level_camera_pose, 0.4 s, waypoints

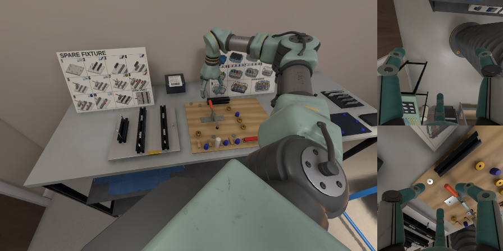R 100 436 613, -1 100 0, 45 1 -89, 70, tips 0 -43 147, 37 22 146, -37 22 146. L -436 227 -95, 0 100 0, 73 0 68, 142, tips 0 82 147, 71 -41 147, -71 -41 147. Base. Head -43 49. Camera 551, 0 75 66, 100 0 0
R525609403499600500545501411070t500500500i500500500m500500500 L391557226500600500573500568142t500500500i500500500m500500500 B500500500 E500500

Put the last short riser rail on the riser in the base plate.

R545617413500600500516500401070
